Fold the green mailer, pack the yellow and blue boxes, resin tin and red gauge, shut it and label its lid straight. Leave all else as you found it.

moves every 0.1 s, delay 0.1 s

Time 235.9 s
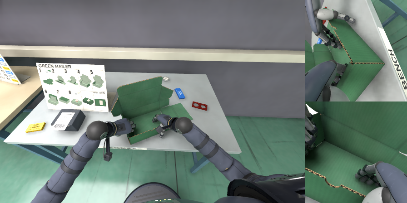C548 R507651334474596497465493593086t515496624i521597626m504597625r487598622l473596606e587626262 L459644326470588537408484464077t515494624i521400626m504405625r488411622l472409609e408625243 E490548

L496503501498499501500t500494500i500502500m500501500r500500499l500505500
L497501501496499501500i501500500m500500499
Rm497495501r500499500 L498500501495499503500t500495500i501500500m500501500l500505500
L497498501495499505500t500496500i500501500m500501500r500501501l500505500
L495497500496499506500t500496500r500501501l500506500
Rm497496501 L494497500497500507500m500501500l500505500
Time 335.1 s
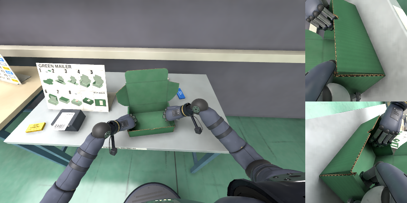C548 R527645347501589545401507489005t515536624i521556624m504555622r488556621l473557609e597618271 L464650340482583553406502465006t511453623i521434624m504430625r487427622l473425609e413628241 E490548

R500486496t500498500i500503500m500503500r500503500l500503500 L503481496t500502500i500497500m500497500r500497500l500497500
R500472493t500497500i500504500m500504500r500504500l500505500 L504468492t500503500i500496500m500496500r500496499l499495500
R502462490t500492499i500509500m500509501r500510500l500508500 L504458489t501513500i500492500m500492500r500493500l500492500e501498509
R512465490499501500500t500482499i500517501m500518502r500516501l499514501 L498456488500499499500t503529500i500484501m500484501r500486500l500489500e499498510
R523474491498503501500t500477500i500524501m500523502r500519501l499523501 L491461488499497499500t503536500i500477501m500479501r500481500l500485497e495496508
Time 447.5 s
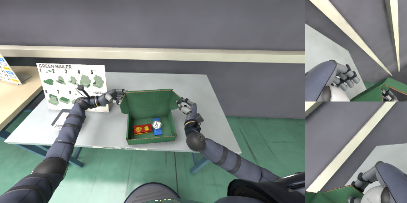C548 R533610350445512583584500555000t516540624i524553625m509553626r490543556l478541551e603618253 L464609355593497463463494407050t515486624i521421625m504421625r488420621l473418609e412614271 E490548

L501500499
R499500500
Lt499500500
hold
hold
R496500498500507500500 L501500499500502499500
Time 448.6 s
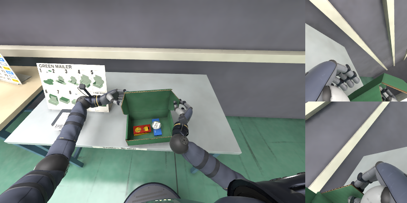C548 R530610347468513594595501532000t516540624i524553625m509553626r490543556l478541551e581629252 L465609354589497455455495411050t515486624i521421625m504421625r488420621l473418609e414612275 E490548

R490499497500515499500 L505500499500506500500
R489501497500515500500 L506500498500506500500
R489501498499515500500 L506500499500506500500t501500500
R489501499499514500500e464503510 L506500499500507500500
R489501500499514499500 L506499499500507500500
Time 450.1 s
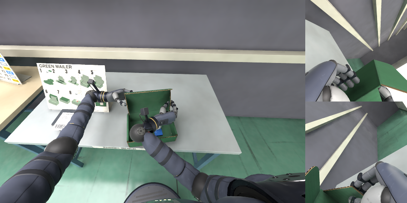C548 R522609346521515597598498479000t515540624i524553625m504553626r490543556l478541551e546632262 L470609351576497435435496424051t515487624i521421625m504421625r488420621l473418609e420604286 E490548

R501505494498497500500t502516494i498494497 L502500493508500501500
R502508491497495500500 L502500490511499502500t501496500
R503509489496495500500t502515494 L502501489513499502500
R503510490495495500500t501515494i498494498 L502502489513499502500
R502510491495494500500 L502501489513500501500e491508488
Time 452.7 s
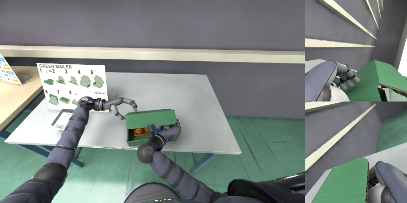C548 R524624332509533594600495492000t515540624i523554625m503551625r490543556l478541551e557634247 L472616334574548453433543439050t514486624i521421625m504421625r488420621l473418609e412617267 E490548

R501501501 L498503497501499499500t500511500i500487500m500487500r500487500l500488499
R502501501 L495505494501497498500t501518500i500484500m500484500r500484500l499486497
R503501501 L493506492500497497500t501518499m500488500
R503500501 L491506491500497497500t501510499i500495500
R503500501 L491507492501497497500t501501500
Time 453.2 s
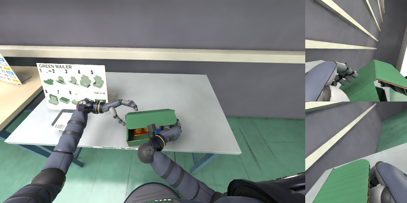C548 R525624332509533594600495493000t514539624i523553625m501551625r490543556l478541551e558634247 L470618332577546456437546437085t514504624i521404625m504404625r488404621l472405607e411619262 E490548

R503501501 L493506493501498497500
L496503496
R502501501 Lt500499500
L500501500500500500500l500498499
hold
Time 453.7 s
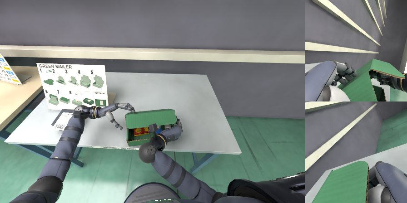C548 R525623332508533594600495493000t513539624i523552625m501551625r490543556l478541551e558634247 L468620329580544458440548436085t515503624i521403625m504403625r488404621l472405607e410621258 E490548

Lm500501500
Rt498511496i499496499m504488493
Rt499504499i500499500m502496498
Rt500499500i500501500m499501500 Li499502501m500502500
Rt500498500i500502500m498502500
Rt500497500i500503500m498502500
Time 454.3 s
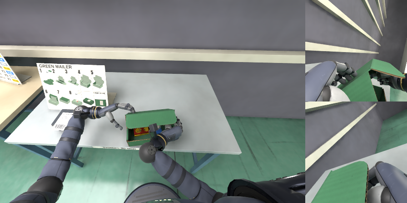C548 R526624332509533594600495493001t514538624i523554625m502553626r490543556l478541551e558634247 L468620329580544458440549436085t515503624i521403625m504403625r488404621l473405607e410621258 E490548

Rt500496500i500504500m499503500
Rt500488500i500512500m499514499r500498503l500499501 Li500502500
Rt501484500i500517500m503521499r500499503l501498505
Ri501515500m505517499r500498507l500499504
Rm504507500r500500504l500499503
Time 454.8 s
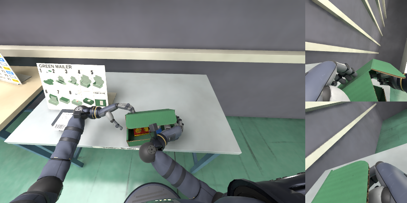C548 R526624332509533594600495493036t514522624i523571625m503574625r490541560l478540555e558634247 L468620329580544458440549436084t515503624i521404625m504403625r488404621l473405607e410621258 E490548

Rm503500500r500500503l500500502
Rr500500502
Rr500500502l501500502
Rr500500502 Li500502500
Rl500500502
Rr500499501
Rr500499501l500500501 Lm499502500
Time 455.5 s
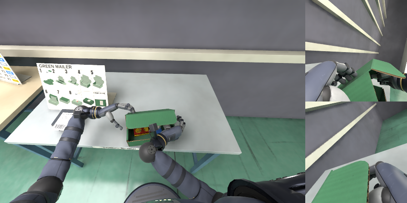C548 R526624332509533594600495493040t515519624i524574625m506574625r490541566l478539559e558634247 L468620329580544458440548436084t515503624i521404625m504404625r488404621l473405607e410621258 E490548

R500500498t500498500i500502500m500502500
R499497490
R498493482
R498491478
R498491477e498500481 Lm500501500
R498492478e494499475
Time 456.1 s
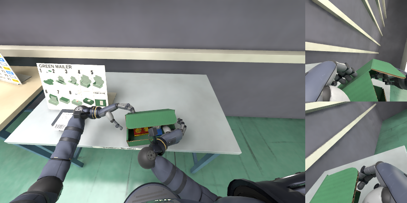C548 R525621325508533594600495493044t514518624i524576625m506576625r490540566l478539559e558634241 L468620329580544458440549436084t515503624i521404625m503404625r488404621l473405607e410621258 E490548

R498493479e495498477
R499495487 Lm501501500
hold
hold
hold
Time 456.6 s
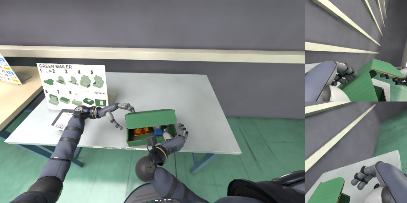C548 R524618318508533594600495493044t514518624i524576625m506576625r490540566l478539559e556634235 L468620329580544458440548436084t515503624i521404625m504404625r488404621l473405607e410621258 E490548

R503500500502497498500t501495500i500504500m500504500 Li500501500m500500501
R506500499504494495500t501487500i500513500m500513500
R511501499506491493500t500480500i500520500m500520500
R514501499508488492500t500476499i500523499m500524500e542493491 Li500501501
R515501499508487491500i500516499m500517500e543489486
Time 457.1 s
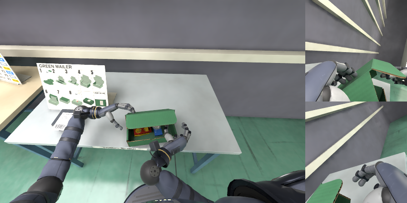C548 R527618318501526596599487503077t515501624i524593625m506593625r490540566l478539559e570632233 L468620329580544458440548436084t515503624i521404625m504404626r488404621l473405607e410621258 E490548

R515501498509487491500t500491499e544486492 Lm499501500
R514501499509487491500i500502500
R514502500508487491500
R515501500508487491500 Lm500501499
R515501500509487491500
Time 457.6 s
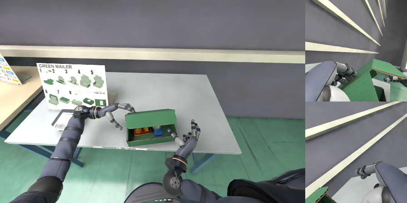C548 R534618317480513597592469523096t515488623i524604625m506606625r490540566l478539559e595622232 L468620329580544458440548436084t515503624i521404626m504404626r488404621l473405607e410621258 E490548

R514501500509488491500 Li500500499
R514501500508488491500
R515501500508487491500 Lm500499500
R515501500509487491500
R515501500509488491500 Li499501500
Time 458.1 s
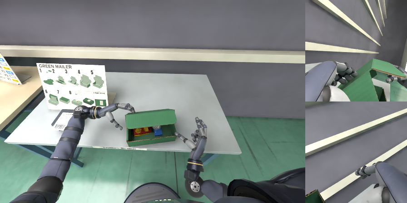C548 R542618317458503591577449537096t515488623i524604625m506606625r490540566l478539559e614608239 L468620329580544458440548436084t515503624i521403625m504403625r488404621l473405607e410621258 E490548

R514501500508488491500
R514500501508487491500 Lm501501501
R514500501509487491500 Li500501501
R512500501509487491500 Lm500501500
R508499502508488491500
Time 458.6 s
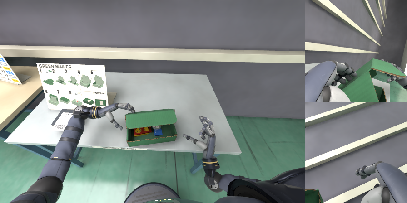C548 R549619317435498576554428544096t515488623i524604625m506606625r490540566l478539559e625594246 L468620329580544458440548436084t515503624i521403625m504403626r488404621l472404607e410621258 E490548

R504498503508488491500
R500498503509487491500
R498497504509487492500 L501501499501500500500
R498497505508487491500 L501502498503500500500
R498496505508487491500 L501503498503500501500
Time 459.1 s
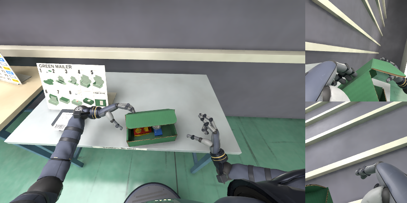C548 R549618318420499560533416542096t515488623i524604625m506606625r490540566l478539559e628586253 L468620329580544459440549437085t515503624i521403626m504403625r488404621l472404607e410621257 E490548

R497496504508488491500 L500503498502500501500i501502500
R497496504509488491500 L500503498502500501500
R497497504509487491500 L500503498503500500500
R497497504508487491500 L500503498503500500500
R497496504508487491500 L501503498502500501500i499503501
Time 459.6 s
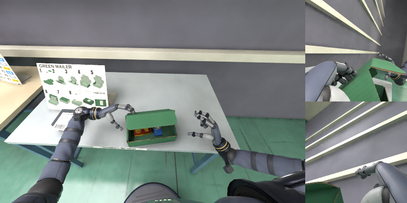C548 R547616319408506540508406533096t515488623i524604625m506606625r490540566l478539559e629582259 L468621328580546462441553439085t515503624i522402625m504403625r488404621l472404607e411622256 E490548

R497495505509487491500 L500503498502501501500i499504501m500501501
R497496505509487491500 L500503498503501501500
R496497504508487491500 L501503499503500501500
R496497504508488491500 L501503498502500501500m500502500
R496496504508488491500 L500503498502500501500i499504500
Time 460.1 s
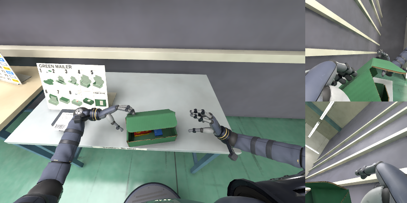C548 R545615321403518518485402516096t515488623i524604625m506606625r490540566l478539559e629580264 L468622328579549464440555442085t515503624i522403625m504403626r488404621l472404607e411622256 E490548

R496495504508487491500 L500503498503500501500
R496495504509487491500 L500503499503500500500
R496496505509487491500 L500503499502500500500i499504501
R494496504508487491500 L499503499
R492498503508487491500
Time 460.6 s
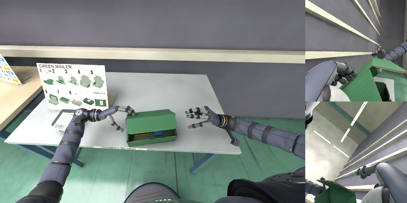C548 R543613323406533499467406495096t515488623i524604625m506606625r490540566l478539559e627580271 L468623327579551467440558445084t515503624i521403625m504404626r488404621l472404607e411622255 E490548

R488501503508488491500 L500502499
R484503503508488491500
R481505502509487491500
R479506502509487490500
R478506502508488490500 Lm499501499
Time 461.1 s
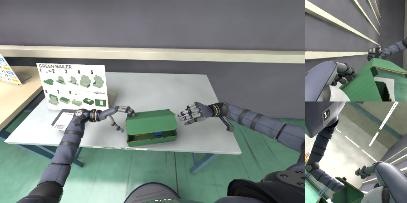C548 R535615323415550484456415471096t515488623i524604625m506606625r490540566l478539559e621585280 L468624327579551467440558445084t515503624i521404625m504404626r488404621l472404607e411623255 E490548

R479506501508488491500
R483505500507490493500
R488503500505493495500 Lm500501500
R494501500503496497500
R498500500 Lm500500501
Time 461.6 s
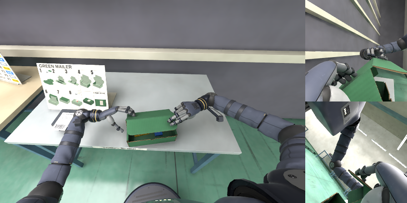C548 R526618324426563476452426453096t515488623i524604625m506606625r490540566l478539559e615587288 L468624327579551467440558445084t515503624i521404626m503404625r488404621l472404607e411623255 E490548

hold
Lm501499500
hold
Li500503500
R499500499
hold
Li500502500
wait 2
R506501500497501500500
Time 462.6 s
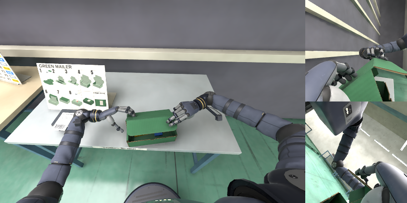C548 R526618324427563476452426453096t515488623i524604625m506606625r490540566l478539559e615587288 L468624327579551467440557445084t515503624i521405625m504404625r488404621l472404607e411623255 E490548

R512503500495502500500 Li500501501
R509504500496502500500
R503504501497501500500
hold
hold
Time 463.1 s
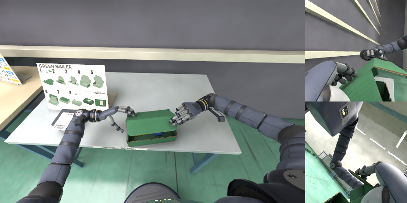C548 R529620324426562474451423458096t515488623i524605625m506606625r490540566l478539559e616587287 L468624327579551467440557445084t515503624i521404626m504404625r488404621l472404607e411623255 E490548

Ri500502499
Ri499502499
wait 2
R500500501 Li499501500
Ri500503499
R500500501500501500500
